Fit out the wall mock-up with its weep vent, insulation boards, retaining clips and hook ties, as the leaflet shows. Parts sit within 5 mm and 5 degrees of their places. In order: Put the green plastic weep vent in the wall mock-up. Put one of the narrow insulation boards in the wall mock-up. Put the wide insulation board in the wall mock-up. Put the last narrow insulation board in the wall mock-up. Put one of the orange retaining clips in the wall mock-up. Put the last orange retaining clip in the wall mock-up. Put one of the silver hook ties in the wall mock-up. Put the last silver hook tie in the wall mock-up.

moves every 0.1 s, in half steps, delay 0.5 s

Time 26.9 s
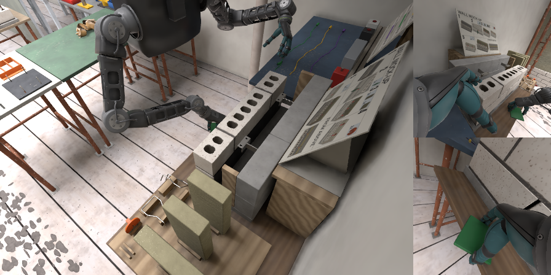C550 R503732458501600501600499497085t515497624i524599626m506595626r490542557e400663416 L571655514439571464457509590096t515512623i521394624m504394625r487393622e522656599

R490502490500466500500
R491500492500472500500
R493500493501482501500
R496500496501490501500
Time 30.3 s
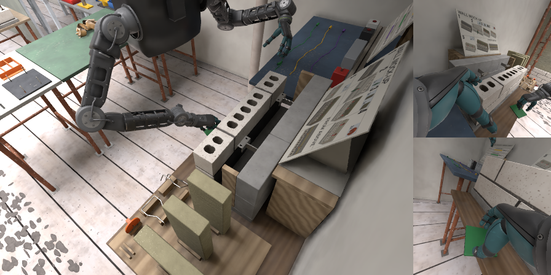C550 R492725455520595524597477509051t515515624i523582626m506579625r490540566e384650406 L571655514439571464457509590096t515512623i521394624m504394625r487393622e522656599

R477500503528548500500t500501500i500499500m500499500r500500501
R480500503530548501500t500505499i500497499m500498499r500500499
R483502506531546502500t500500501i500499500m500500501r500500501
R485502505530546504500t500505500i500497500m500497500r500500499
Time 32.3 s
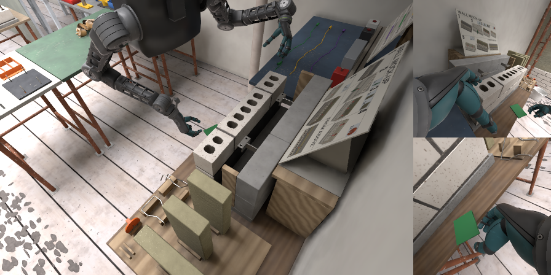C550 R477727459578551535501556417033t515523624i524571625m506571625r490540566e361655495 L571655514439571464457509590096t515512623i521394624m504394625r487393622e522656599

R494518500541532484500e494502489
R496518501539534482500e497502489
R496520501538534481500
R497520503538534481500
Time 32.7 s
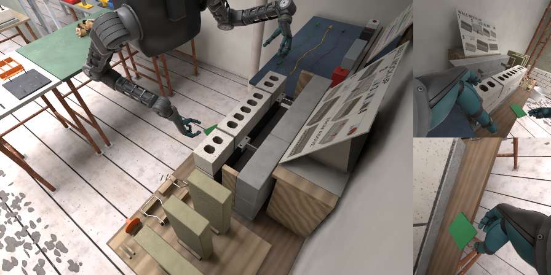C550 R476729459589536528487579440033t515523624i524571625m506571625r490540566e362655495 L571655514439571464457509590096t515512623i521394624m504394625r487393622e522656599

R499518501536534480500
R500516503534532480500
R499514501525524485500
R497510500515514490500
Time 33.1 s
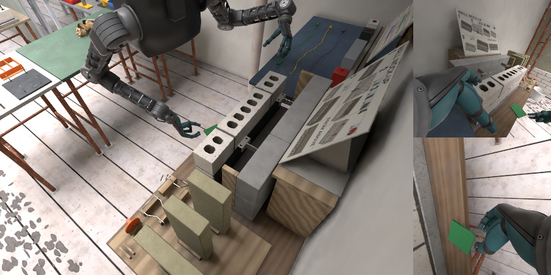C550 R476732458598518513487594469033t515523624i524571625m506571625r490540566e360656491 L571655514439571464457509590096t515512623i521394624m504394625r487393622e522656599

R500504500507506496500
R500500500501502499500
hold
hold
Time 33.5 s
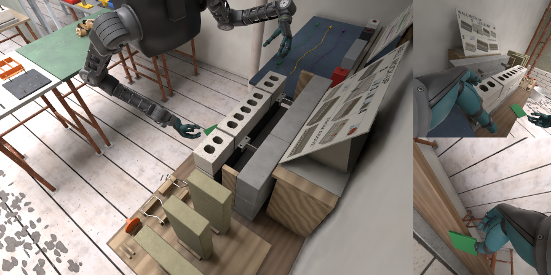C550 R475736458600503491497600496033t515523624i524571625m506571625r490540566e360657487 L571655514439571464457509590096t515512623i521394624m504394625r487393622e522656599

R507500501
R518498501t500505500i500495500m500495500
R528496502
R534496502i500495500m500495500
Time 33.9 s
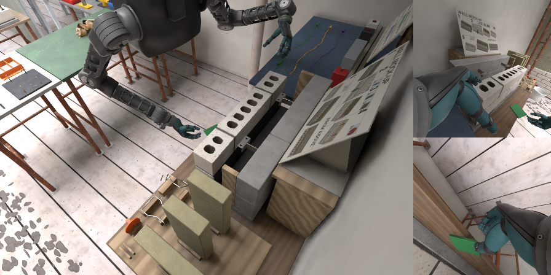C550 R475736457599500487500600501033t515523624i524571625m506571625r490540566e359658485 L571655514439571464457509590096t515512623i521394624m504394625r487393622e522656599

R534496499t500503500i500498500m500499500r500500499
R534498497t500501500m500499500r500501500
R530500495t500503499i500498499m500498499r500500499
R525500497t499500500i500499500m500499500r500500501
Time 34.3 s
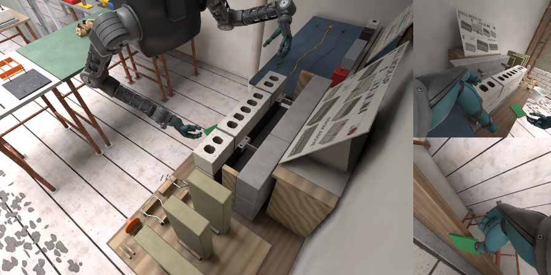C550 R478736458599500487500600501029t515525624i524569625m506569625r490540566e360658486 L571655514439571464457509590096t515512623i521394624m504394625r487393622e522656599

R518500498t500499500
R513500498i500501501
hold
hold
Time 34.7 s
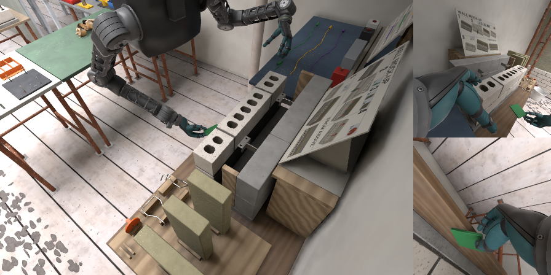C550 R485735458599500487500600501022t515528624i524566625m506566625r490541566e366661491 L571655514439571464457509590096t515512623i521394624m504394625r487393622e522656599

hold
Rt500504500i500494499m500495500
hold
Rt500504500i500494500m500495500
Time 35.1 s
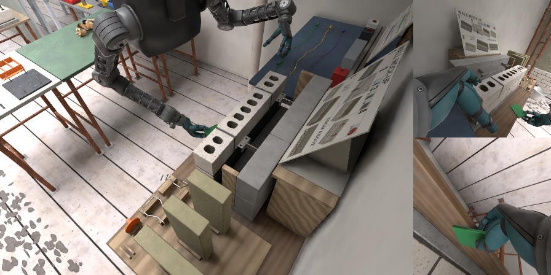C550 R488736457599500487500600501022t515528624i524565626m506565625r490540567e370663492 L571655514439571464457509590096t515512623i521394624m504394625r487393622e522656599

Rt500503500i500496500m500495500
Rt500503500i500496500m500495500
Rt500503500i500495500m500495500
Rt500504500i500495500m500495500
Rt500499500i500495500m500494500
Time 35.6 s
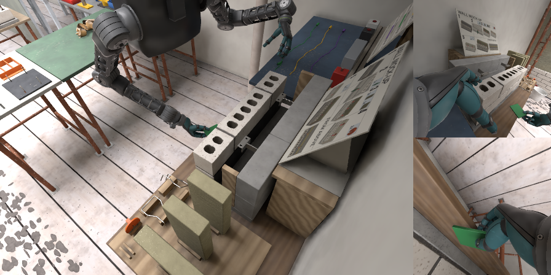C550 R488736457599500487500600501014t515531624i524560625m506561625r490540567e371663493 L571655514439571464457509590096t515512623i521394624m504394625r487393622e522656599

Rt500503499i499499499m500498499r500500499
Rt500509497i499498498m500498497r500500497
Rt501515495i499497498m500498497
Rt501512496r500500497
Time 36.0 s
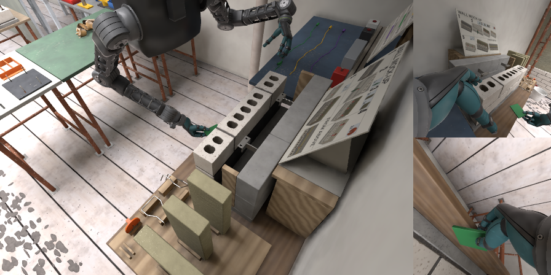C550 R488736457599500487500600501007t515534624i524555626m506556626r490540567e371663493 L571655514439571464457509590096t515512623i521394624m504394625r487393622e522656599

Ri499495498m499495498r500500497
Rt501509497r500500497
Rr500500497
hold
